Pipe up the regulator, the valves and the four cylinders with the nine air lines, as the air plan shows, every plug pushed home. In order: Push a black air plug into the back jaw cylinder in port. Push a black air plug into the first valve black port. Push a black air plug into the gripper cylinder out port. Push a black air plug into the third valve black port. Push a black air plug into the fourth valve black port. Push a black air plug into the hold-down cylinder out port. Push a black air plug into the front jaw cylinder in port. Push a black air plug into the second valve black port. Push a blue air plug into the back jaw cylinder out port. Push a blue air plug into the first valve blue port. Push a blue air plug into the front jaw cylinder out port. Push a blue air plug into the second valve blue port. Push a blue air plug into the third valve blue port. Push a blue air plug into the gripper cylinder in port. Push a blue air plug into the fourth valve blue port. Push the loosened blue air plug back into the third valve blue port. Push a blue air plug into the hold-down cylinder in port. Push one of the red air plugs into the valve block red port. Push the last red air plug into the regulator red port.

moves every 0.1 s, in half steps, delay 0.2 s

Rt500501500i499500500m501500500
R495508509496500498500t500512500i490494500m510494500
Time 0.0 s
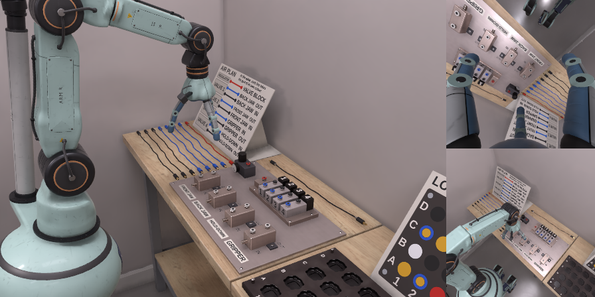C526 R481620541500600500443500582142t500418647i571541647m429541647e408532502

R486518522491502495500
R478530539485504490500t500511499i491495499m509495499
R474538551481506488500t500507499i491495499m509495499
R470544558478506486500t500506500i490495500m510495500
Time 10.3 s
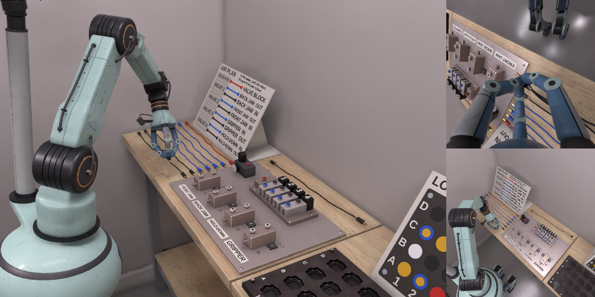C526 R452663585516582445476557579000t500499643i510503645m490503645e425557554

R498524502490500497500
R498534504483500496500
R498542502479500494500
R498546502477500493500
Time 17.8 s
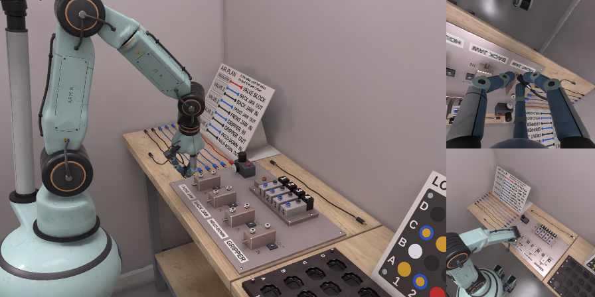C526 R472655541485594530460467586016t500480647i513507649m487507649e423535506

R550506480528498515500
R557510488528498515500
R558514494526500513500
R552516498523500511500
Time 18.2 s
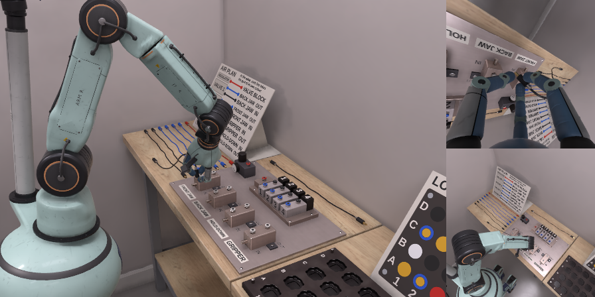C526 R484656536474582551465443574016t500480647i513507649m487507649e440541505

R540514499517500510500
R528510501511500507500
R512504501506500503500
hold
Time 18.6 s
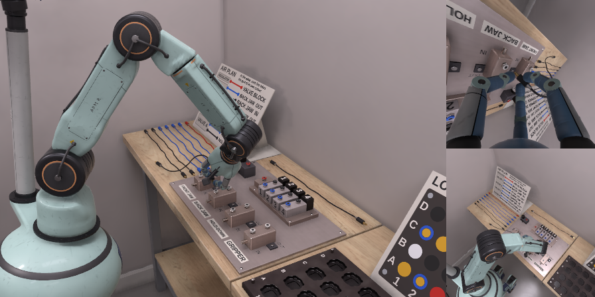C526 R492658536468573560469432566016t500480647i513507649m487507649e454549503

R500500502
hold
R500500500
hold
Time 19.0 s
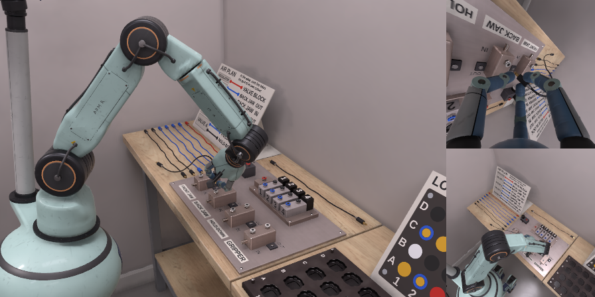C526 R493659536467572562470430565016t500480647i513507649m487507649e455550502

hold
hold
hold
hold
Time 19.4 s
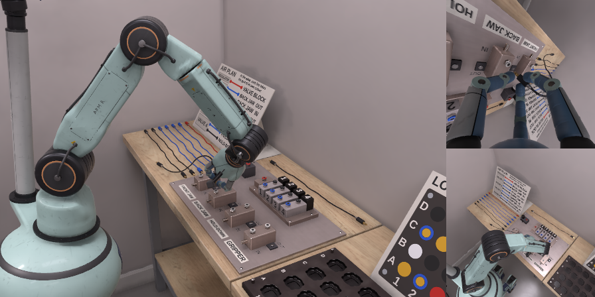C526 R493659536467572562470430565016t500480647i513507649m487507649e455550502

hold
hold
hold
hold
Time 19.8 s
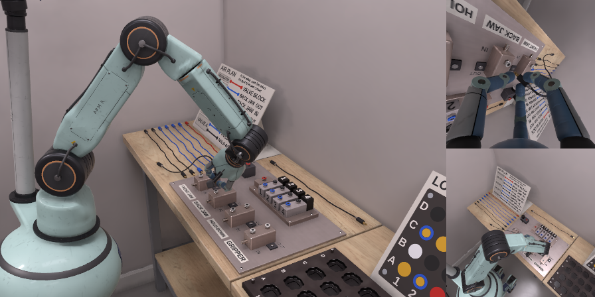C526 R493659536467572562470430565016t500480647i513507649m487507649e455550502

hold
hold
hold
hold
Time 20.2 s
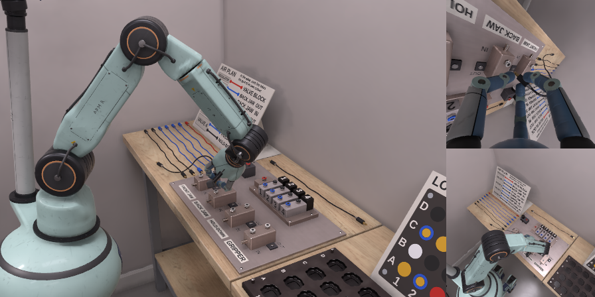C526 R493659536467572562470430565016t500480647i513507649m487507649e455550502

hold
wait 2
Rt500510500
Rt500511500
Rt500510500
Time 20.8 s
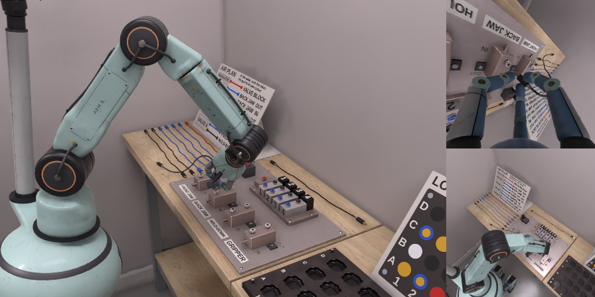C526 R493659536467572562470430565015t500482647i513507649m487507649e455550502

hold
hold
hold
hold
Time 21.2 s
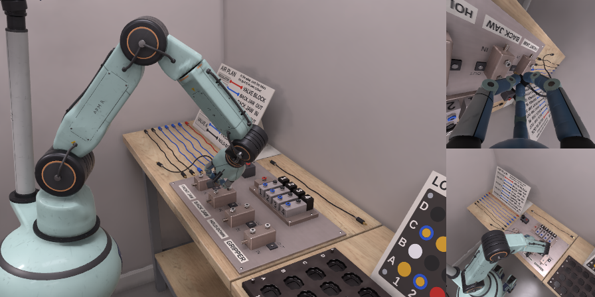C526 R493659536467572562470430565008t500491647i512507649m488507649e455550502

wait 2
Rt500504498
hold
Rt500504498
Rt500505497
Rt500505496
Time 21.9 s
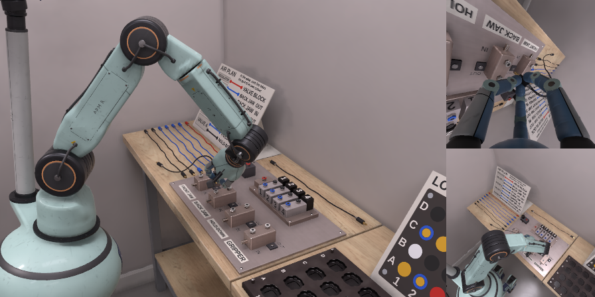C526 R493659536467572562470430565006t500494645i512507649m488507649e455550502

Rt500505496
hold
hold
hold
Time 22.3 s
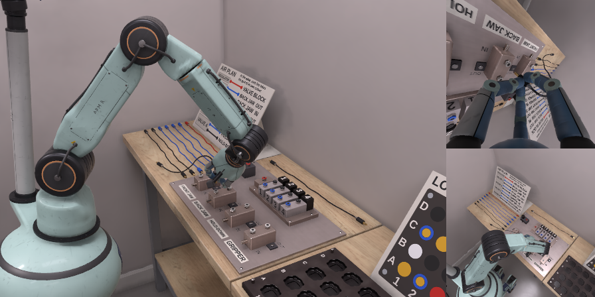C526 R493659536467572562470430565003t500499642i512507649m488507649e455550502

R500504500502500502500
R502510500504500502500t500496504
R502516500508500503500t500496503i497499499
R500518498509500505500t500496503
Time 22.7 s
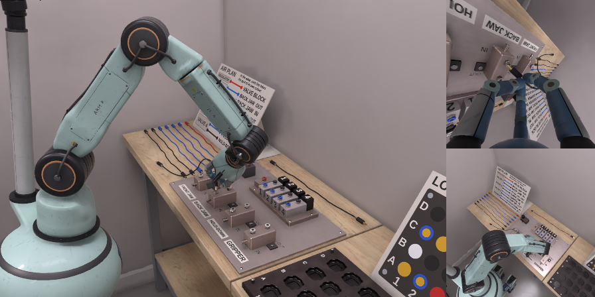C526 R493660536467570563471429563001t500499643i510507648m490507648e456551502

R500520498509500505500
R500522498508500503500
R500518498508500503500
R500512498
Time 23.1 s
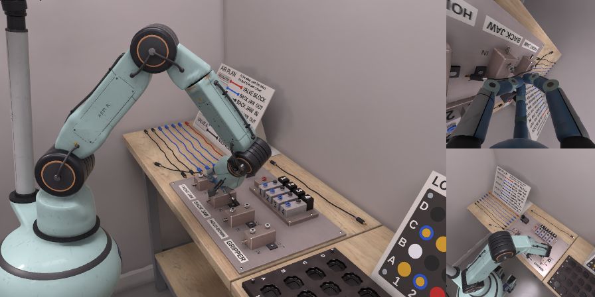C526 R493664536464564568473423558002t500497644i510506648m490507648e461555501

hold
hold
hold
hold
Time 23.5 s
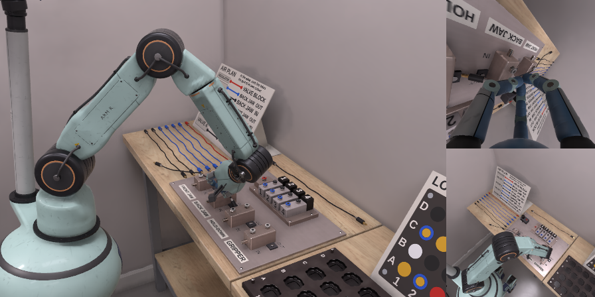C526 R493665536464563569473423557002t500497644i510506648m490507648e463557500

R500488500
R500476502
R498470502496498498500
R498472502491498493500
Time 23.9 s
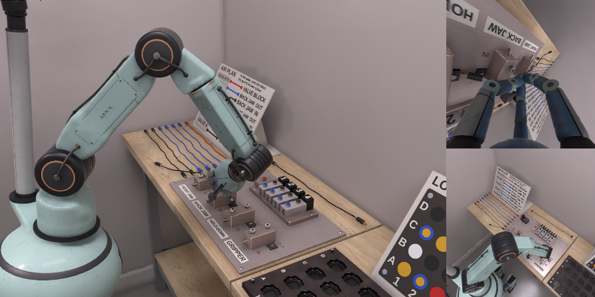C526 R493663536464563569473423557002t500497644i510506648m490507648e461555500

R502480502485496488500
R504492500478494486500
R504498500476494485500
R504500500476494485500
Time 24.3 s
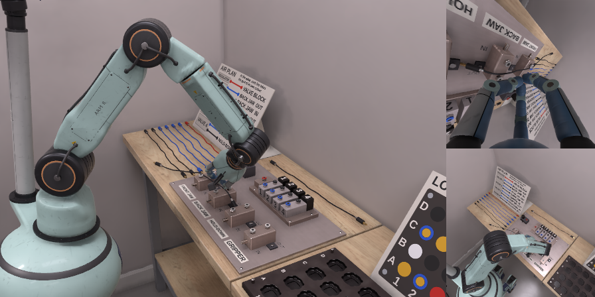C526 R494659536468575558465433566002t500497644i510506648m490507648e455550503

R506498497474494485500
R508498497474494485500
R510500499476494483500
R510502497476494483500
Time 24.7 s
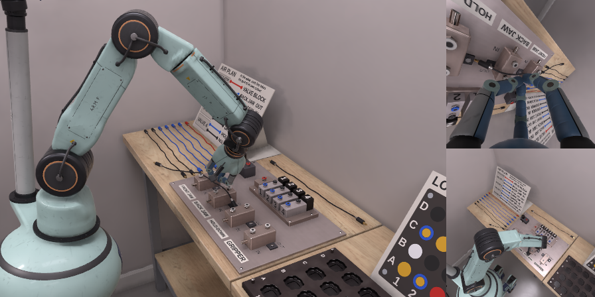C526 R495659535474586544456449574002t500496644i510506648m490507648e448546506

R512504497474494485500
R514504496474496485500
R515504494474496483500
R515504494476494483500
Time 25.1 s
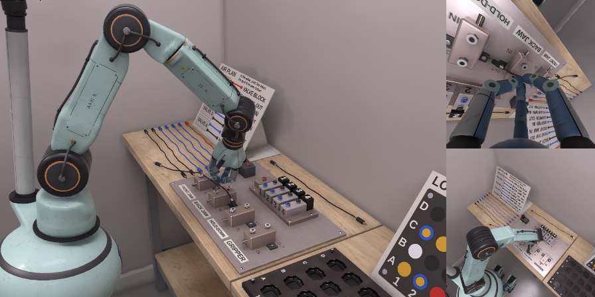C526 R498660534483595526448469580002t500496644i510506648m490507648e443543509

R515506494476494485500
R517506494476494485500
R519508494474494483500
R519510494476494483500
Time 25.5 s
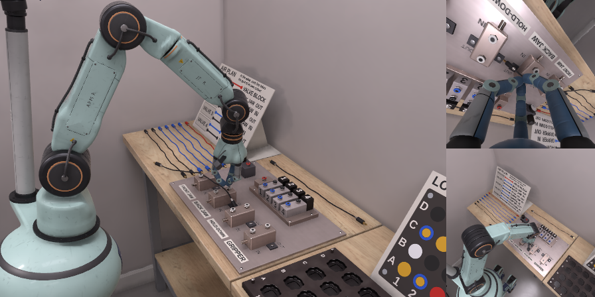C526 R502661532496600506441493581002t500496644i510506648m490507648e441543511

R515510494481496488500
R512506497487498491500
R508502499493498495500
hold
